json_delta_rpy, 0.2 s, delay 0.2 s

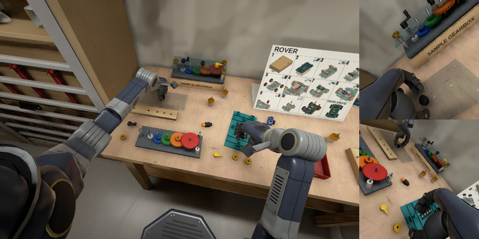R 423 -153 135, 0 0 -100, 91 42 0, 38, tips 15 21 124, 24 73 125, 6 74 125, -10 40 66, -21 39 59. L 680 228 34, 0 0 -100, -100 0 0, 40, tips 15 -19 124, 24 -75 125, 6 -74 126, -10 -40 66, -21 -39 60. Base. Head 12 55. Camera 104 15 685, 56 12 -82, 21 -98 0

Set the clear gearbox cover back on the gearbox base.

{"right": {"grip": 0.40}, "left": {"position": {"x": 0.3, "y": 0.1, "z": -3.9}}}
